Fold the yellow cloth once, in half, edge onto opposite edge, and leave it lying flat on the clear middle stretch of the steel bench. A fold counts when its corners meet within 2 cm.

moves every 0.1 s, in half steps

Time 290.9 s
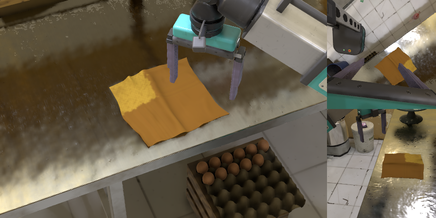C550 R521727457500600500408500538128e542667448

R500500500500500500482
R508516511500490500500
R522540528500472500460
R530558543500460500465
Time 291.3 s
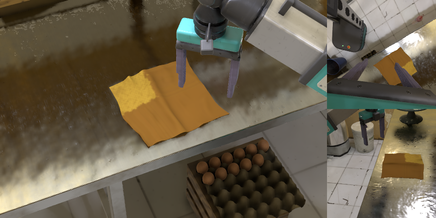C550 R523733461500600500403500526090e544670450

R536568548500454500464
R538572550500450500500
R538572552500448500475
R538572552500448500500
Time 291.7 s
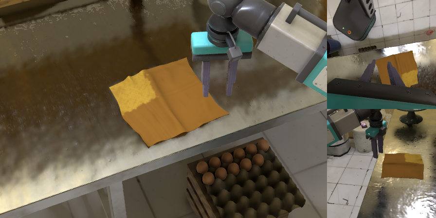C550 R531749472500600499401500489042e551683459

R538572550502450500480
R536568548502452500500
R533562545502456500500
R522544532500470500500
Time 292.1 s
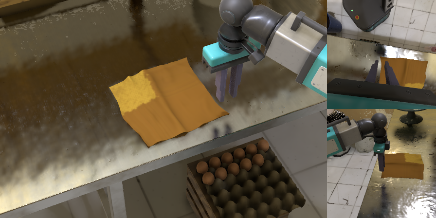C550 R539763482500600500410500457024e558696467

R511520514500486500500
hold
hold
R498502500
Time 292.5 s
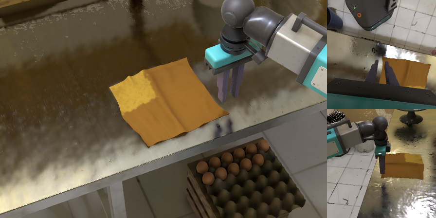C550 R539764483500600500411500454024e559698468

R494520501500492500500
R488542502500482502500
R488556502498478502500
R492556501498480502500
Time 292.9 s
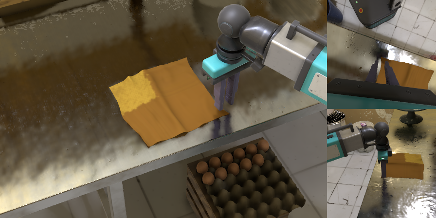C550 R537773483499600499418499443024e558704469

R496548501500488502500
R498538500500496500500
R500522500
hold
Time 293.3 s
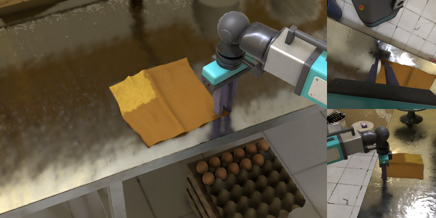C550 R537777483498600499420498440024e558709469

hold
R498514498502500498492
R495506497502500498485
R495506497
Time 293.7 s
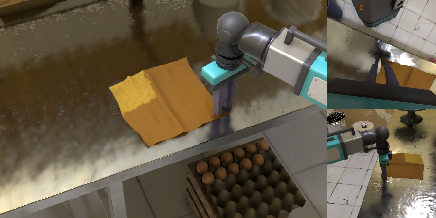C550 R536777483498600499420498440024e558709469

R495506497500500500476
R495506497
R495506497
hold
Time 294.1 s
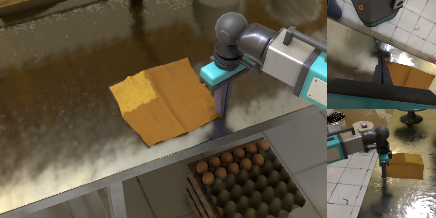C550 R536777482498600499420498440002e557709468

hold
hold
R491474496502502498500
R482442491503502495500
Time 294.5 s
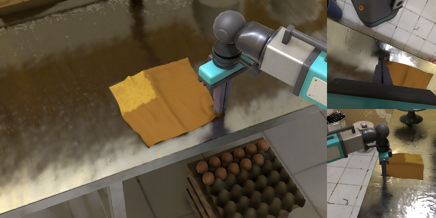C550 R534773481499600500420499441002e556707468

R468424484502504498500
R455424476500506500500
R439436467500508500500
R430452462500508500500
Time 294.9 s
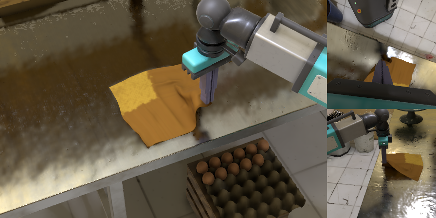C550 R523759475500600501417500444002e547694464

R423474458500510500500
R421498458498510500500
R423526460498508500500
R428546463500508500500
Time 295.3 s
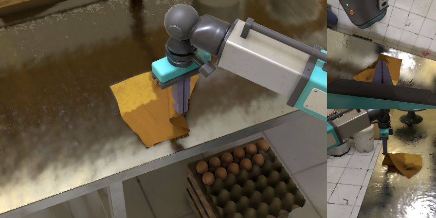C550 R507760467501600500413501450002e531693457

R439554467500508502500
R452552474500506502500
R473532487498504502500
R491512496
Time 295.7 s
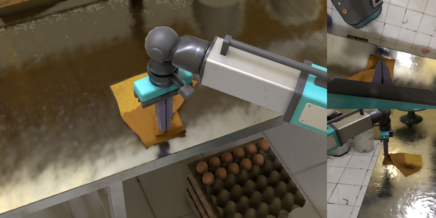C550 R498769462500600500411500453002e521701453

hold
hold
hold
hold
R486510492506500489500
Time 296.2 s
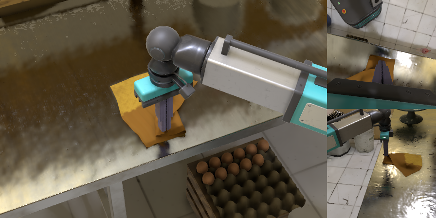C550 R499769462500600500411500453002e522701453

R473524485512502479500
R468528484512502477500
R477526486509500482522
R486516492504500491500
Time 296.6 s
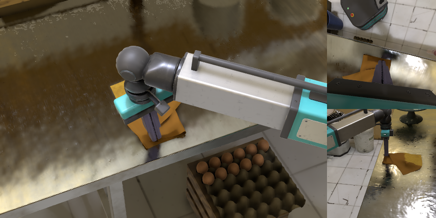C550 R493774459515599508413517455002e507706446

hold
R502502500500500500500
R502500500
hold
hold
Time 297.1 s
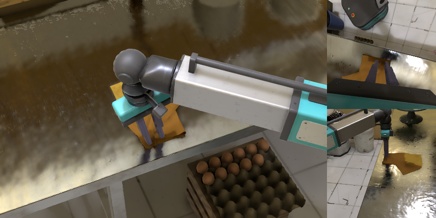C550 R493775459515598508413517455024e506707446

hold
hold
R496472499499502504500
R496444503498508509500
R513436524498520511500
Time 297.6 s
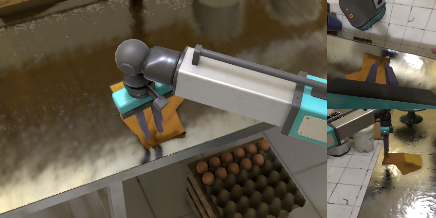C550 R492767459512599506410513458024e507702446

R531448547498532511500
R542468563500542508500
R548484572501548508500
R549494574501552508500
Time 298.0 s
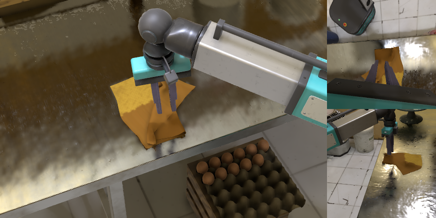C550 R501761473506600504401507489024e518695458

R549500576501554506500
R549502578501556506500
R549502578499558506500
R550504580499556506500
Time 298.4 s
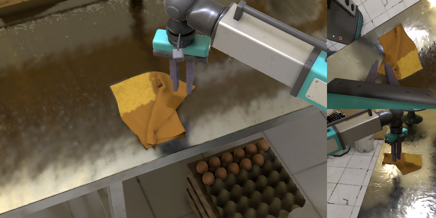C550 R512762489503600501405502531024e530695474

R548506583499554504500
R543506575501548504500
R536506562500540502500
R523504536500524502500
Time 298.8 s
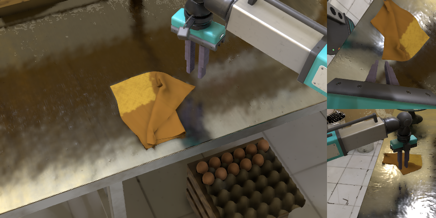C550 R521763504500600500420500560024e539696488

hold
hold
hold
R488516492500502500500
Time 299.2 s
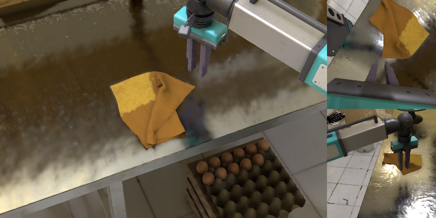C550 R521763505500600500421500561024e541697489

R477536484500504500500
R477550484502504502500
R486554488502504502500
R493546495500504502500
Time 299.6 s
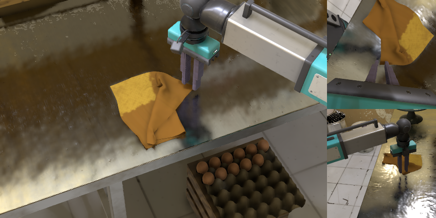C550 R517774502499600501423499564024e537705486

R498536498500502500492
R498520502
R496506503500500500485
R495504505
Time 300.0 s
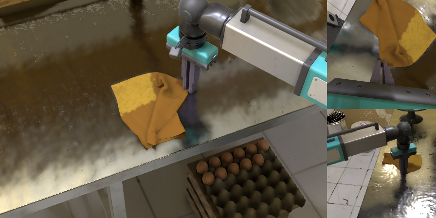C550 R516777502499600501423498564008e537708486

R497504505498500500495
R497504505
R496504503500500500500
R496504503
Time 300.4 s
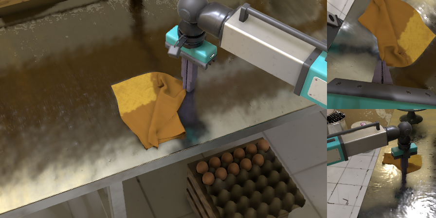C550 R515777503499600501423498564002e536708487

hold
hold
hold
R485482495498490498500
R468460490497480496500
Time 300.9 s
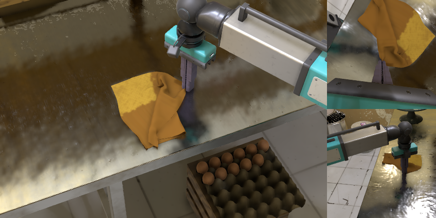C550 R514776502499600501422499562002e535707487

R448454483500468498500
R437464479500460500500
R431476480500454500500
R430482485500452500500
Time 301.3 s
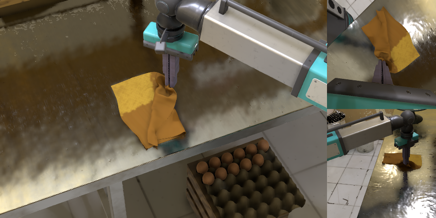C550 R501768499500600500408500538002e522700485

R430486487500452500500
R431488491498454500500
R435494498498456500500
R442498503500458502500
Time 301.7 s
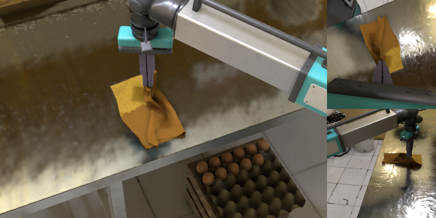C550 R487766497501600500400501505002e508698484

R464500503500474502500
hold
R500500500
hold
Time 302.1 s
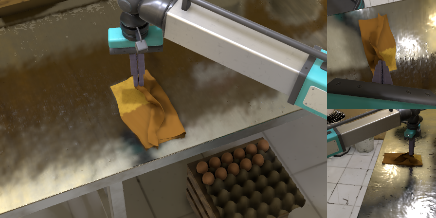C550 R482766497500600500400500493002e504698485

hold
hold
R473504507503478493500
R448508514506458487500
R439520522507452482500
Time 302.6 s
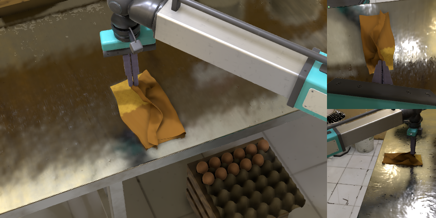C550 R477766498504600502402505478002e496699485

R450532526505456481500
R464538523503466485500
R473536517504480489522
R485522509503492493500
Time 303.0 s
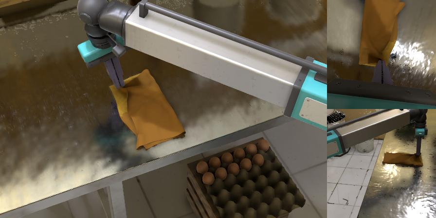C550 R468774503515599508412517455002e480706486

hold
hold
R502500500
hold
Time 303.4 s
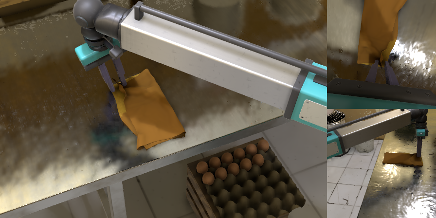C550 R467775503516598508413518455024e479707486

hold
hold
hold
R496470499497500507503
R495442495494500511538
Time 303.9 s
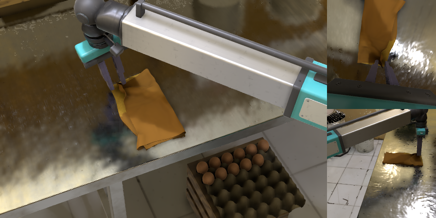C550 R467771503513599507412515455024e480705487

R508428486494500513500
R524430477494500511540
R540434464494500509540
R550438454496500509540
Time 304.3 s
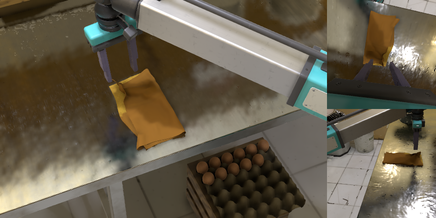C550 R473756497505600503411505454064e489691485

R554450443495500507540
R556460439497500505540
R550472440497500505540
R541482448496500503540
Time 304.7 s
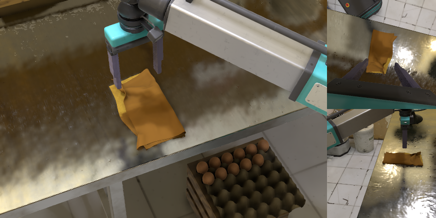C550 R484749484500600501411500454104e504684474

R525492469498500500530
hold
hold
hold
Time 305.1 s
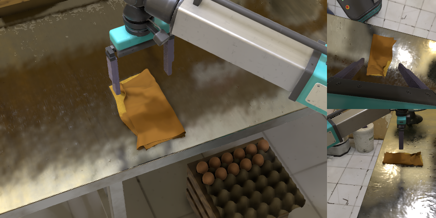C550 R486748482500600500411500454128e508683471

R500500500
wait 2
R498516476500504500478
R493532452502508498460
R490544437501510496460
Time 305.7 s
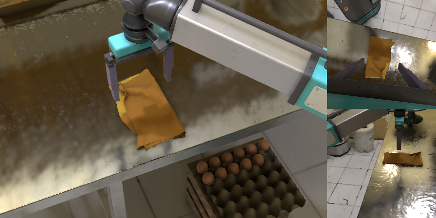C550 R485751477501600500410501457128e507686466

R489548431501512496460
R489550429502514498460
R489548429502514498460
R490544435502512498460
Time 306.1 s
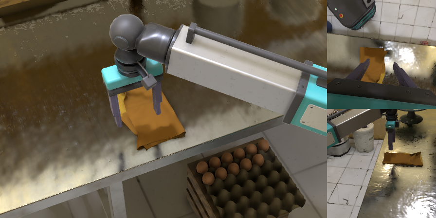C550 R483762462504600502406504465088e503695452

R492536447500510498460
R496522468500506498460
R498506490500502498478
hold
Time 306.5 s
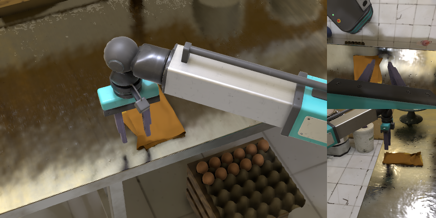C550 R481767454505600502405506470040e501700446

R500498500
hold
hold
R500522500
R500544500
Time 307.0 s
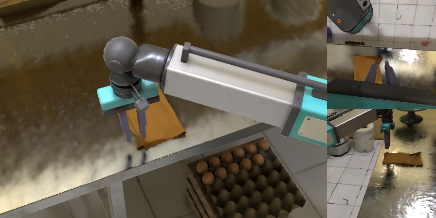C550 R481768454505600502405506470026e501701446

R500550500
R500540502500500502494
R504522501
R507508503500500500488
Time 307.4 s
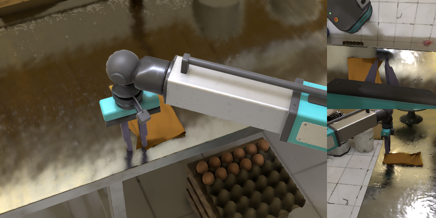C550 R482777454505600502405505470025e502708446

R507502503
R507502503500500500494
R509502502
R509502502
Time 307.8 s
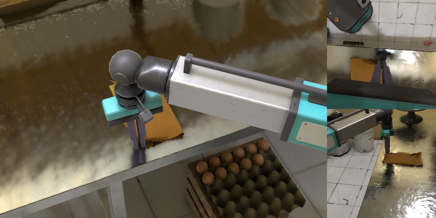C550 R483777455505600502405505470006e503708446

R507502503
R507502503
hold
hold
